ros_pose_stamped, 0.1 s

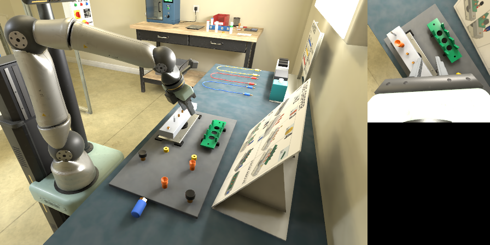R 413 234 130, 23 41 -88, 88 -48 0, 34. Camera 662 -438 529, -31 78 -54, 92 38 2
pose: {position: {x: 0.4134, y: 0.2339, z: 0.1303}, orientation: {x: -0.835, y: -0.494, z: -0.209, w: 0.122}}
gripper: {position: 0.0337}

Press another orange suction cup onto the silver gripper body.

pose: {position: {x: 0.4357, y: 0.1898, z: 0.1254}, orientation: {x: -0.854, y: -0.462, z: -0.212, w: 0.114}}
